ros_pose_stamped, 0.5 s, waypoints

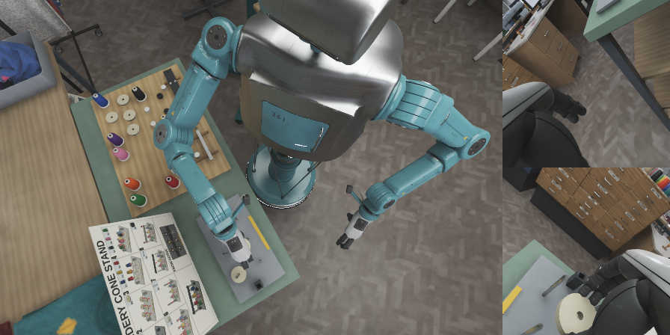R 507 3 145, -1 0 -100, 66 75 0, 47, tips 15 15 125, 22 77 126, 4 78 125. L 294 324 -14, 0 0 -100, -100 0 0, 96, tips 15 12 123, 21 -106 124, 4 -106 125. Base. Camera 477 44 928, -27 -15 -95, -41 91 -3
right_pose: {position: {x: 0.5066, y: 0.0030, z: 0.1453}, orientation: {x: -0.353, y: -0.936, z: 0.001, w: 0.003}}
right_gripper: {position: 0.0473}
right_thumb: {thumb_x: 0.0150, thumb_y: 0.0151, thumb_z: 0.1246}
right_index: {index_x: 0.0216, index_y: 0.0773, index_z: 0.1256}
right_middle: {middle_x: 0.0035, middle_y: 0.0776, middle_z: 0.1249}
left_pose: {position: {x: 0.2945, y: 0.3245, z: -0.0143}, orientation: {x: -0.707, y: 0.707, z: 0.001, w: 0.000}}
left_gripper: {position: 0.0960}
left_thumb: {thumb_x: 0.0152, thumb_y: 0.0119, thumb_z: 0.1231}
left_index: {index_x: 0.0212, index_y: -0.1056, index_z: 0.1243}
left_middle: {middle_x: 0.0041, middle_y: -0.1062, middle_z: 0.1253}
base: {forward: 0.0000, left: 0.0000, turn_left: 0.000}

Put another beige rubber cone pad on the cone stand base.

right_pose: {position: {x: 0.5257, y: 0.0732, z: 0.1299}, orientation: {x: -0.353, y: -0.936, z: -0.001, w: 0.001}}
right_gripper: {position: 0.0323}
right_thumb: {thumb_x: 0.0159, thumb_y: 0.0273, thumb_z: 0.1234}
right_index: {index_x: 0.0210, index_y: 0.0683, index_z: 0.1245}
right_middle: {middle_x: 0.0037, middle_y: 0.0747, middle_z: 0.1243}
left_pose: {position: {x: 0.2944, y: 0.3245, z: -0.0143}, orientation: {x: -0.707, y: 0.707, z: 0.000, w: 0.000}}
base: {forward: -0.0001, left: 0.0002, turn_left: 0.000}
